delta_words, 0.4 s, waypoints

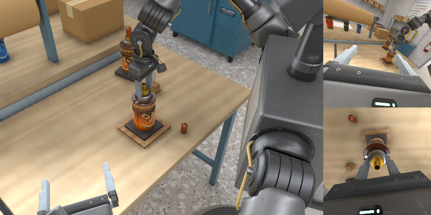R -38 656 819, 0 100 -1, -55 -1 -83, 46. L -152 512 346, -28 7 96, 95 -10 29, 110. Base. Camera 860, 3 67 74, 100 -4 0

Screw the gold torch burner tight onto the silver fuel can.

R left 1 up 1 away 1 tipaway 0 close 38 L right 1 B500500501
